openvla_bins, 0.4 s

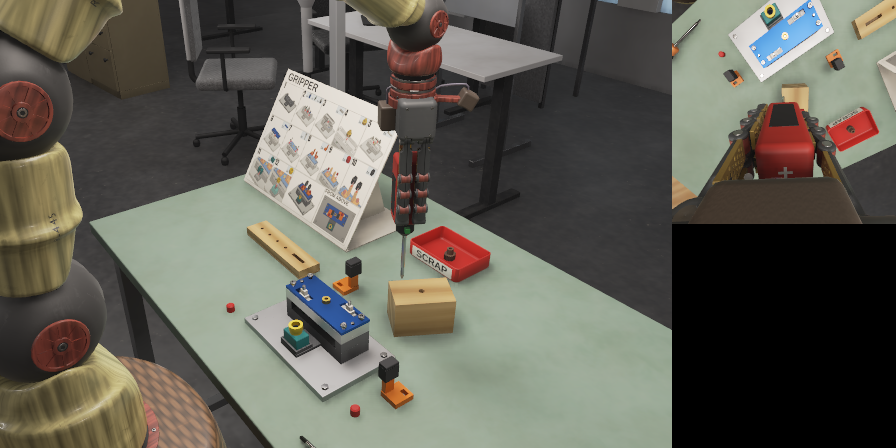R 110 -32 982, 1 86 51, -11 -50 86, 41. Camera 735, 0 -86 -51

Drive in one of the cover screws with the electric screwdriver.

83 152 99 128 128 128 60
